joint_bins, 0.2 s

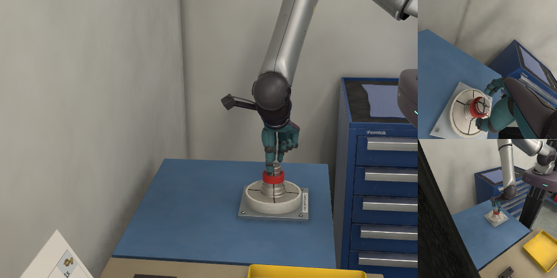R joints 37 64 43 113 95 -74 -9, 412 -116 114, 1 2 -100, -32 -95 -2, 60, tips 15 9 125, 24 84 126, 7 84 125, -10 40 66, -21 39 59. Torso joints 888. Base. Camera 576 1156 690, -1 -93 -37, -100 2 -3

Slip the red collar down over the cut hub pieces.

134 111 137 141 139 125 125 159 128 128 128 128 128 128 128 128 128 128 128 128 128 128 128 128 128 128 128
